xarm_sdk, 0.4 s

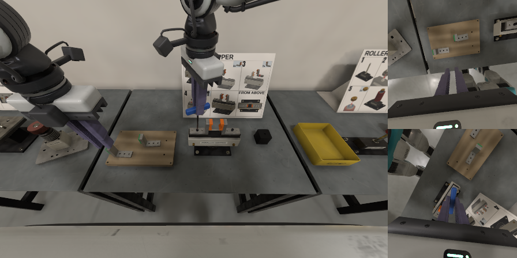R 451 -14 1074, 0 0 -100, 91 41 0, 15. L 334 247 1058, 0 0 -100, -1 -100 0, 16. Base. Head 0 52. Camera 145 0 1360, 62 0 -79, 0 -100 0
right.set_servo_cartesian([451.5, -14.5, 1074.5, 179.9, -0.1, 114.4])
right.set_gripper_position(99)
left.set_servo_cartesian([333.6, 246.7, 1058.0, -180.0, 0.1, -0.5])
left.set_gripper_position(106)
base.move(0.0, 0.0, 0.0)
head.move(-0.1, 52.0)

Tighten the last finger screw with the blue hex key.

right.set_servo_cartesian([451.7, -14.4, 1078.3, 179.9, -0.1, 114.4])
right.set_gripper_position(36)
left.set_servo_cartesian([333.4, 246.6, 1058.3, -180.0, 0.1, -0.5])
head.move(-0.1, 51.9)
